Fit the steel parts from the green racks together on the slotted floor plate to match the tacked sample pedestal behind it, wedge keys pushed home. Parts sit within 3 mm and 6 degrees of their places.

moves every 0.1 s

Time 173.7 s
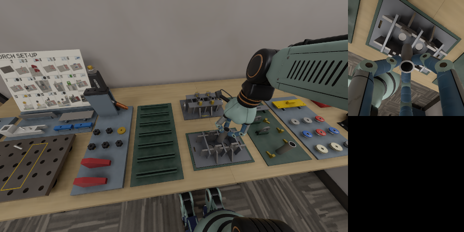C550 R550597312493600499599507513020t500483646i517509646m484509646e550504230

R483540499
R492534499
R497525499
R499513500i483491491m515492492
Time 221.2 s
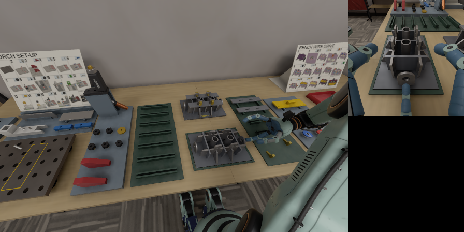C550 R585609317405527487502548588105t500440646i552530646m447531646e594533287

hold
hold
hold
hold
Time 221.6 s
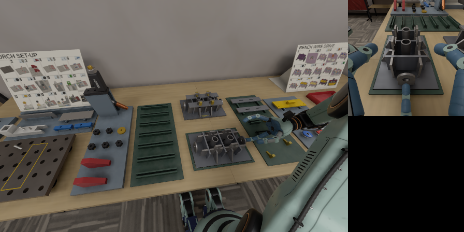C550 R585609317405527487502548588105t500440646i552530646m447531646e594533287

hold
hold
R500490501499500499500t500503500i497498500m504498500
R501480503499501498500t500505500i495497500m505497500
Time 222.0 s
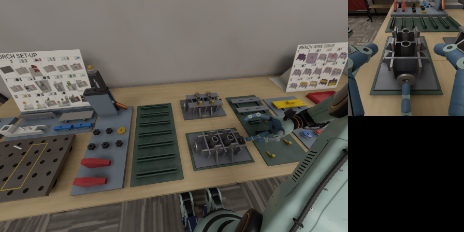C550 R585606318405528487502549587102t500441646i551530646m449530646e593532287

R505479510499502495500m505497500
R509484518499503491500i495497500m505497500
R512490525498504487500t500502500
R514495529497505484500
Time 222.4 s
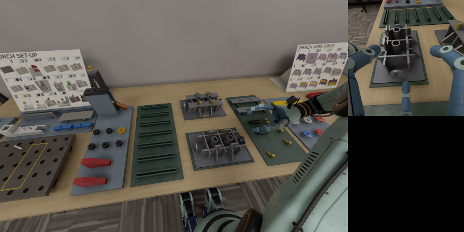C550 R590601327410542491514550586091t500445646i546526646m454527646e590529285

R514500530498506483500t500503500
R514503531498506483500t500503500
R515504531498506483500t500504500i493496500m507496500
R515506531498506483500t500501500i499500500m501499500
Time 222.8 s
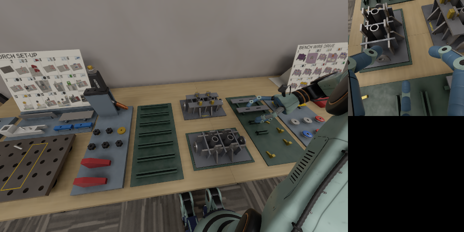C550 R596603340423564495534546582084t500449646i542525646m457525646e588529286

R514507531498506483500
R514508532498507482500
R515509532498507482500
R515510531499506482500i501500500
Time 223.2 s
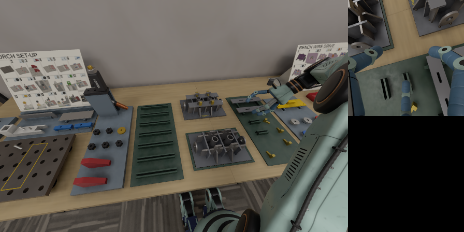C550 R603607354442581499552538577086t500448646i544526646m456525646e587531290

R514511531499506483500
R514511531499506483500
R514512532498506482500
R514512532498506482500
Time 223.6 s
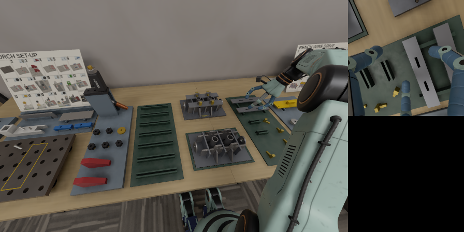C550 R610612368464593500566525571086t500448646i544526646m456525646e585536296

R514513531499506482500
R515513531499506482500
R514513530499505483500
R512513528499505484500
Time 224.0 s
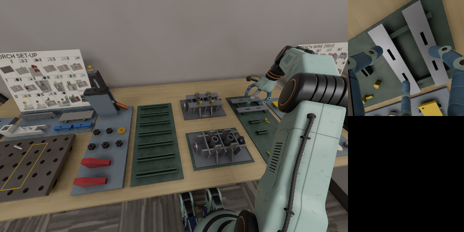C550 R616617381489599500576509564086t500448646i544526646m456525646e584545304

R510511522500504487500
R507508515500503491500
R504505508500501495500
hold
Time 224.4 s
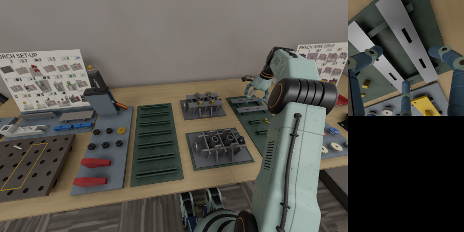C550 R619620387500600500579500562086t500448646i544526646m456525646e583551308

hold
hold
R499508499
R498515499500501500500
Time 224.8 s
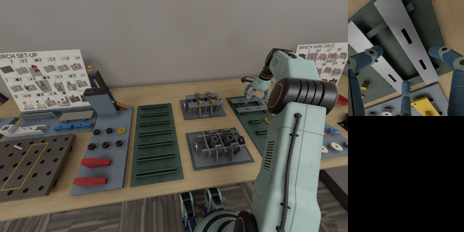C550 R619622387500600500579500562086t500448646i544526646m456525646e583551308

R499518500
R500516500
R500510500
hold
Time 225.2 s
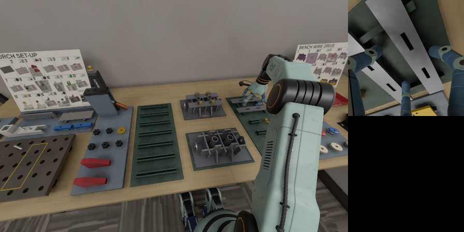C550 R619628387500600500579500561086t500448646i544526646m456525646e583552309

hold
Rt500505500i496497500m505497500
hold
Rt500505500i496497500
Rt500505500i499500500m504498500
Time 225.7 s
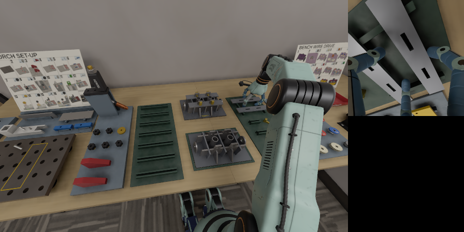C550 R619628387500600500579500561078t500453646i542524646m460523646e583552309

Rt500505500m504498500
Rt500505500m504498500
Rt500505500m504498500
Rt500505500m504498500
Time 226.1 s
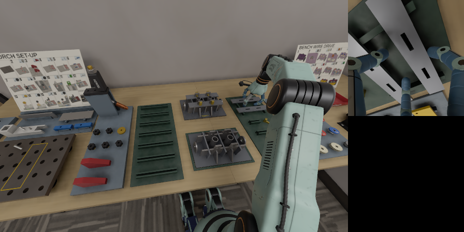C550 R619628387500600500579500561071t500459646i542524646m465521646e583552309

Rt500505500m504498500
Rt500505500m504498500
Rt500505500m504498500
Rt500505500m504498500
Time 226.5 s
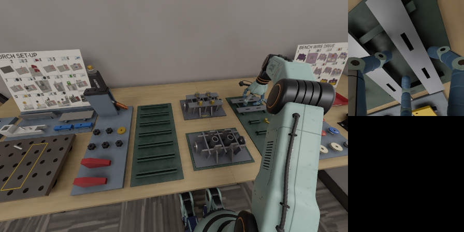C550 R619628387500600500579500561063t500465646i542524646m469518646e583552309

Rt500505500m504498500
Rt500505500m503498500
Rt500505500m503498500
Rt500505500m503498500
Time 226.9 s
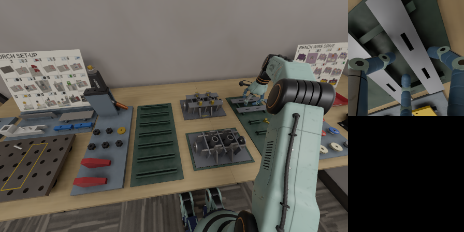C550 R619628387500600500579500561056t500472646i542524646m473516646e583552309

Rt500505500m503498500
Rt500505500m503498500
Rt500505500m503498500
Rt500504500m503498500
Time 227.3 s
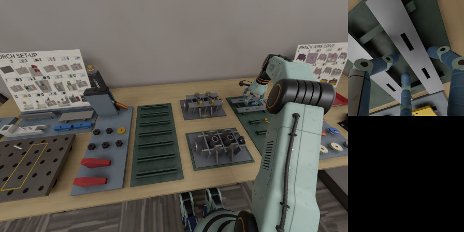C550 R619628387500600500579500561049t500478646i542524646m476514646e583552309

Rt500504500m503498500
Rt500504500m498501500
Rt500504500
Rt500504500
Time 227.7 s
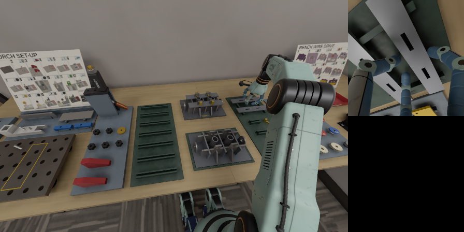C550 R619628387500600500579500561047t500483646i542524646m476514646e583552309

Rt500504500
Rt500504500
Rt500504500
Rt500504500
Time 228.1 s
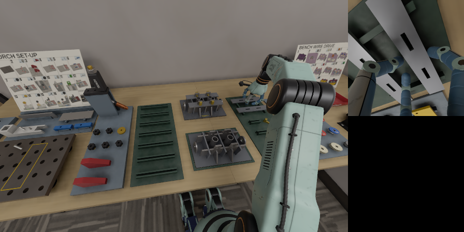C550 R619628387500600500579500561044t500487646i542524646m475515646e583552309

Rt500504500
Rt500505500
Rt500505500
Rt500505500
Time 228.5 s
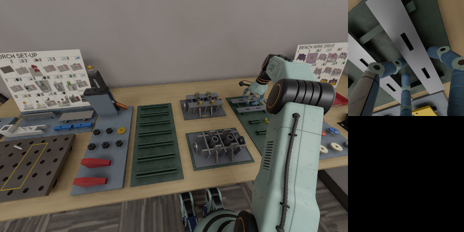C550 R619628387500600500579500561040t500493647i542524646m475515646e583552309

Rt500501499i496498500m503498499
Rt500506495i487493498m511493496
Rt500512491i477487495m520489491
Rt500509495i483490497m513493495
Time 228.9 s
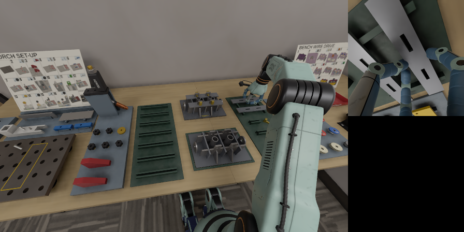C550 R619628387500600500579500561025t500497643i539523646m488507641e583552309

Rt500505498i489493498m503499499
Rm497502502
R500500500
hold
R500498500
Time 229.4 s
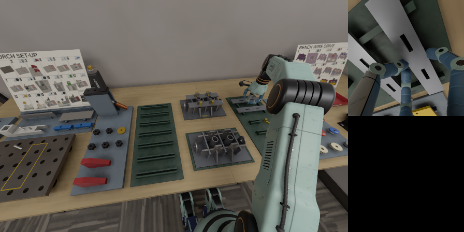C550 R619628387500600500579500561026t500497644i539523646m487508642e583552309

R499489501
R496478500
R489470489t500507496i486491497m502498499
R482468476t500509494i483489496m505497497
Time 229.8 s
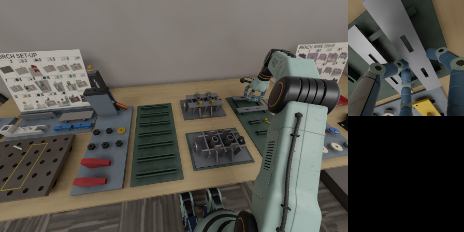C550 R617620385500600500579500561026t500497644i539523646m487508642e581547306

R476470467t500511493i480487495m507495496
R473474463t500512492i477486493m508495495
R472479462t500513492i474484492m509495495
R471481460t500514491i473483491m509495494
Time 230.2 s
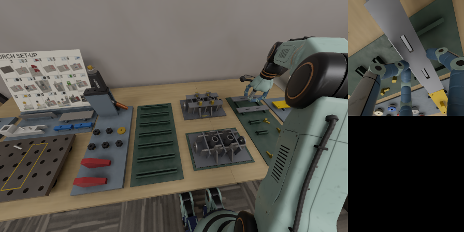C550 R606609370501600501579499561022t500498643i538524646m491505640e571527292

R470483459
R470485459
R471487460
R471487459
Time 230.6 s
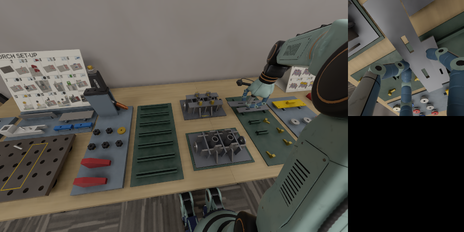C550 R593603352501600501579499561021t500498643i538524646m492506639e561515275

R469488458
R470490459
R470492459
R470493459
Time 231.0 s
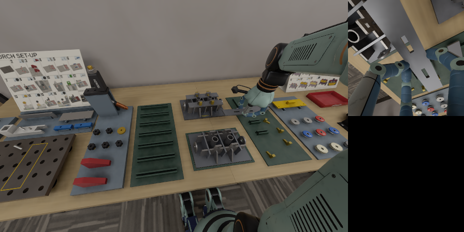C550 R580599333501600501579499561021t500498643i538524646m492506639e553507255

R470494459
R469496459
R469498458
R470501458
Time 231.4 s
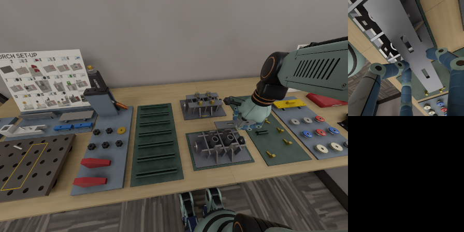C550 R567598315501600501579499561021t500498643i538524646m492506639e548505235

R472507461
R475513466
R483517478
R491517490
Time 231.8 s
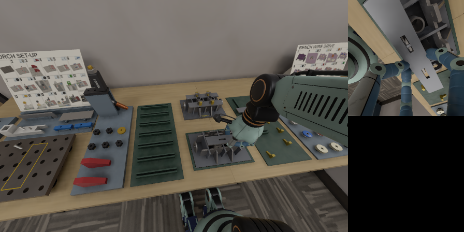C550 R557603300501600500579499561021t500498643i538524646m492506639e549505221

R497510497
hold
hold
hold
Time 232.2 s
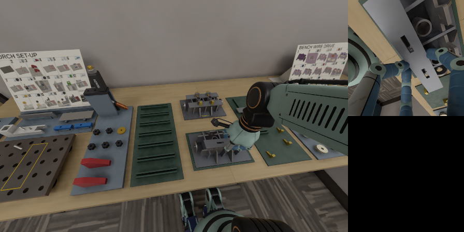C550 R556606299500600500579500561021t500498643i538524646m492506639e549505222

R499500499
R498500497
R499501497
R500503499
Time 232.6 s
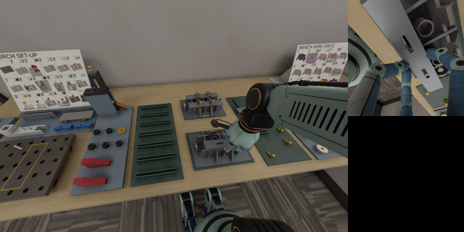C550 R555606299500600500579500561021t500498643i538524646m492506639e549505221

R500503500
R499503500
R500503500
R500503500
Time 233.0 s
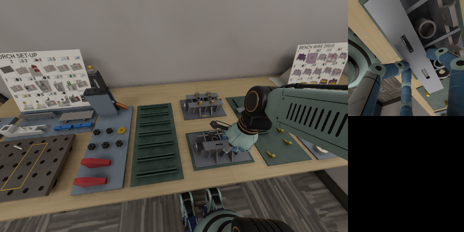C550 R555608298500600500579500561021t500498643i538524646m492506639e550505222

R500503500
R500504500
R500506500
R500508500
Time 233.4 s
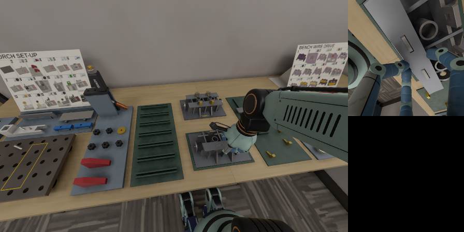C550 R555611298500600500579500561021t500498643i538524646m492506639e550505223

R500508500
R500507500
R500505500
R500503500
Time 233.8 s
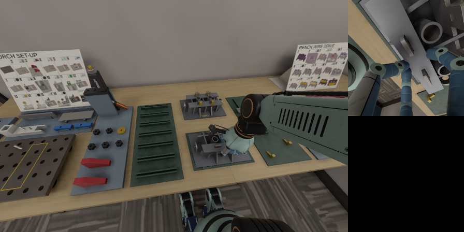C550 R555614298500600500579500561021t500498643i538524646m492506639e550505225

hold
hold
R500501500t500508494i476484493m504497498
Rt500487501i486490497m490505503
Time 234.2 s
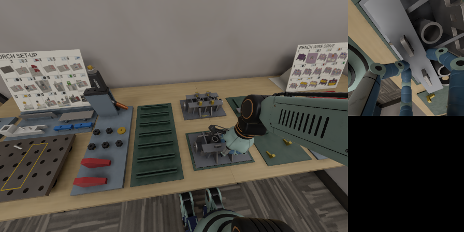C550 R555614299500600500579499561022t500498643i538524646m492506639e550505225

Rt500466504i498498500m473515507
Rt500462504i503501501m468518507
Rt500467502i506503501m475514504
Rt500482500
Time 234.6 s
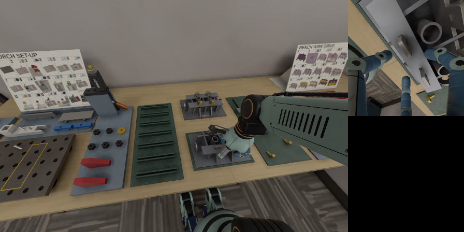C550 R555614299500600501579499561068t500460647i538523646m464521647e550505225

Rt500492499i506502500
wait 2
Ri504501501
hold
Ri503501501
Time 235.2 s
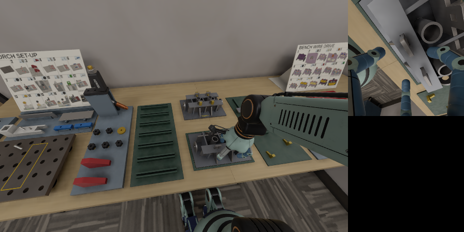C550 R555614299500600501579499561079t500452646i542524647m459524646e550505225

hold
hold
R500491501t500496500i506503500m496502500
R502480503499498500500
R510475512499495500500i502501500m497502500
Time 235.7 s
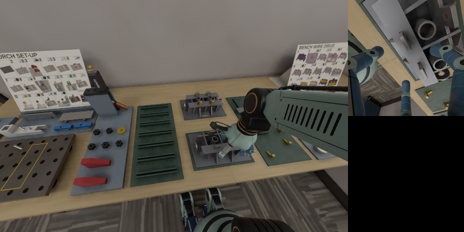C550 R556608300500600500578500563087t500449646i547526647m456525647e550505223

R519478522500492500500i499500500
R527486532500488500500i498499500
R532493538500485500500
R534499541499485499500
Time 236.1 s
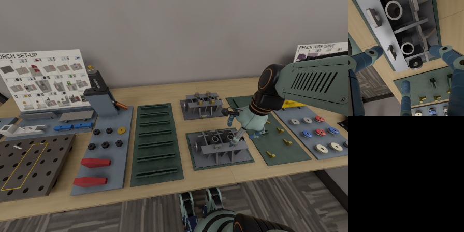C550 R568603314499600500564501576087t500449646i545526647m456526646e548505235

R534503541500485499500i499500500
R533506540501485499500
R533508539501485499500
R533509540500485499500
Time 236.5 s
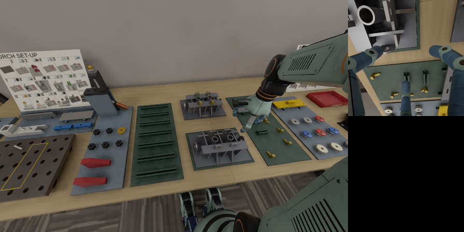C550 R583605332500600500545501589087t500449646i545526647m456526646e553507256

R533510541500484500500
R533511540501485500500
R533512540501485499500
R533512540501485499500
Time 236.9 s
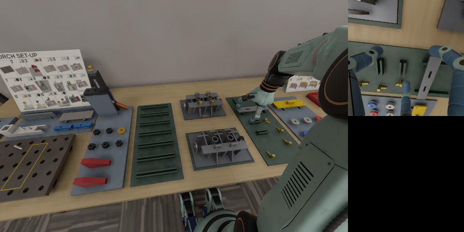C550 R597610350499600499524501597087t500449646i545526647m456526646e562515275

R533513540501485499500
R533514540501485499500
R531514539501485499500
R531513538501485499500
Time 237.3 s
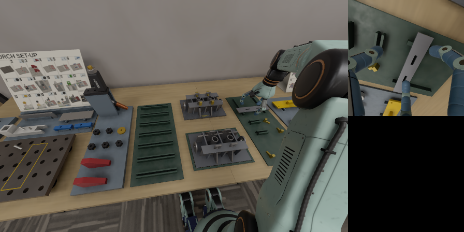C550 R611616367500600499501501600087t500449646i545526647m456526646e573527291

R529513535501487499500
R523511528501490500500
R515508520501493500500
R508504511501496499500
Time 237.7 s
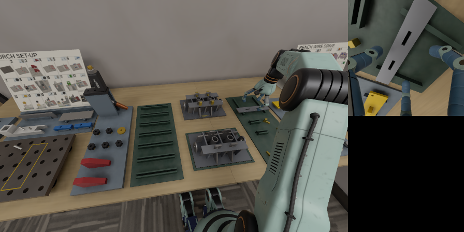C550 R620620378500600500487500599087t500449646i545526647m456526646e581541302

hold
hold
R499500500500500500500
hold
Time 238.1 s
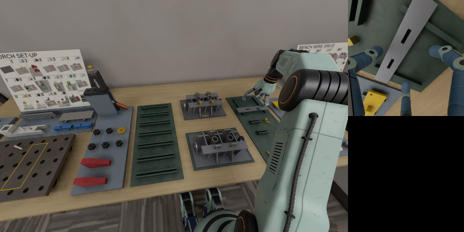C550 R620620378500600500486500599087t500449646i545526647m456526646e581541302

hold
R500508501
R500515501
R499518501
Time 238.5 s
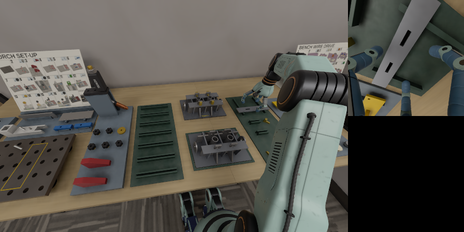C550 R620624379500600500487500599087t500449646i545526647m456526646e582542303

R499516501
R500509500
hold
hold
Rt500505500i496498500m504497500
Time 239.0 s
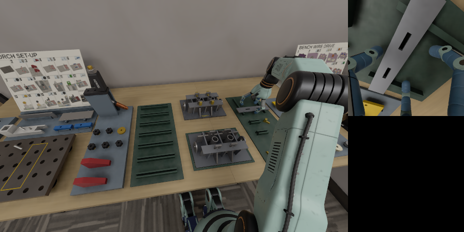C550 R620627379500600500487500599087t500449646i545526647m456526646e582543304

hold
Rt500505500i496498500m504497500
Rt500505500i496497500m504498500
Rt500499500i496497500m505498500
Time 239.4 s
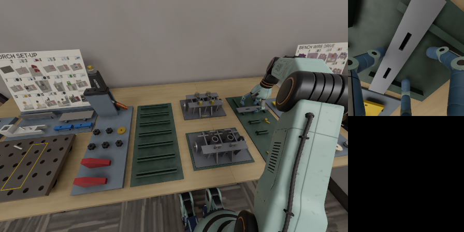C550 R620627379500600500487500599076t500454647i540523647m460522647e582543304

Rt500499500i496497500
Ri495498500m504498500
Ri495498500m504497500
Ri495498500m504497500
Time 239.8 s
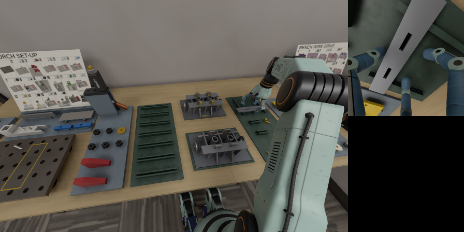C550 R620627379500600500487500599069t500452646i535521647m465520647e582543304

Ri495497500m504497500
Ri495497500m504498500
Ri495497500m504498500
Ri495497500m504498500
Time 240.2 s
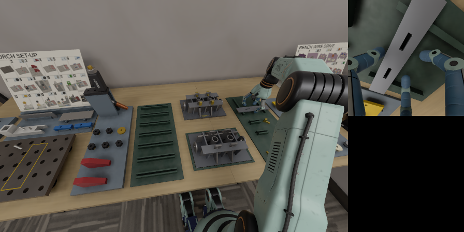C550 R620627379500600500487500599062t500452647i529517647m470517647e582543304

Ri495497500m504498500
Ri495497500m504498500
Ri495497500m504498500
Ri495497500m504498500
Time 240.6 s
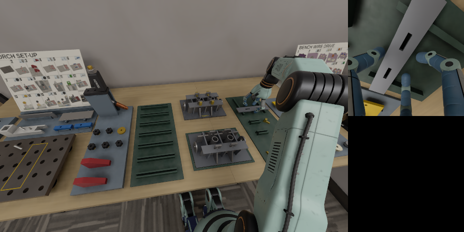C550 R620627379500600500487500599054t500452647i524514647m474515647e582543304

Ri495497500m504498500
Ri495497500m504498500
Ri495497500m504497500
Ri495497500m504497500
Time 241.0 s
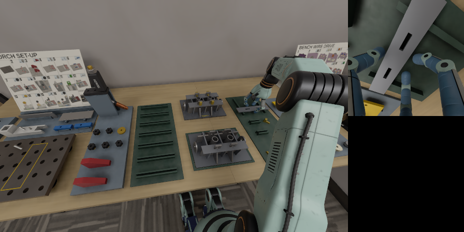C550 R620627379500600500487500599046t500452647i518511647m479512647e582543304

Ri495497500m504497500
Ri495497500m504498500
Ri495497500m505498500
Ri495497499m505498500
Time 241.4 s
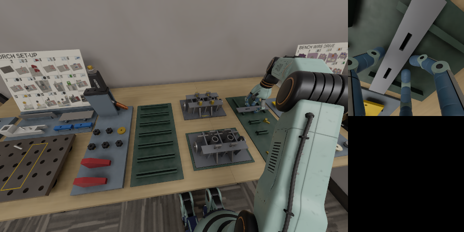C550 R620627379500600500487500599038t500452647i512508647m483510647e582543304

Ri495497499m504497500
Ri495497500m504497500
Ri496497500m504497500
Ri496497500m505498500
